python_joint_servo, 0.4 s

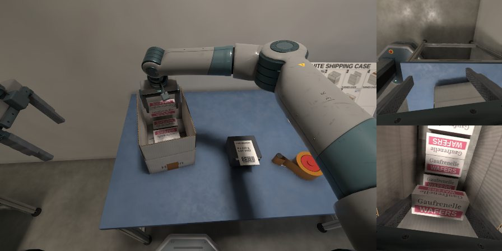R joints 89 2 -98 80 76 -76 68, 669 116 936, 25 6 -97, -22 98 0, 116. L joints 77 84 -67 127 101 -89 -33, 428 408 1046, 5 -20 -98, 97 22 0, 128. Torso joints 735. Base. Head 0 50. Camera 132 3 1456, 64 0 -77, 0 -100 0
right.servo_j([1.547, 0.031, -1.709, 1.391, 1.326, -1.323, 1.189])
right.gripper.move(0.116)
left.servo_j([1.344, 1.461, -1.165, 2.218, 1.769, -1.554, -0.580])
left.gripper.move(0.128)
torso.move(0.735)
base.move(0.000, 0.000, 0.000)
head.move(-0.001, 0.874)

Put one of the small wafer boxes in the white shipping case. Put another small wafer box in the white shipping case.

right.servo_j([1.463, 0.018, -1.767, 1.351, 1.254, -1.245, 1.197])
right.gripper.move(0.111)
left.servo_j([1.344, 1.462, -1.165, 2.219, 1.769, -1.553, -0.580])
